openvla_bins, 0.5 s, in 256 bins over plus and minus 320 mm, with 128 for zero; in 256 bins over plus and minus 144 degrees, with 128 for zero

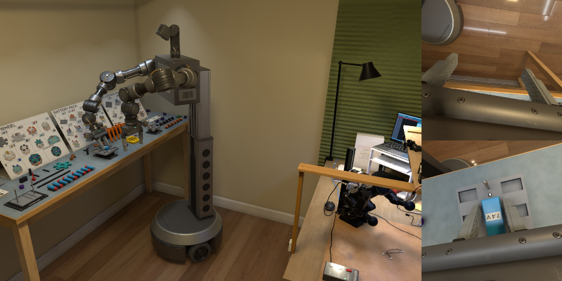R -677 40 2198, 49 87 9, -43 32 -85, 39. L -421 26 1856, 0 93 36, -52 31 -79, 110. Base. Camera 900, 0 -93 -36

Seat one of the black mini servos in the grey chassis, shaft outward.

128 97 134 128 133 130 90 128 128 128 128 128 128 255 128 128 128
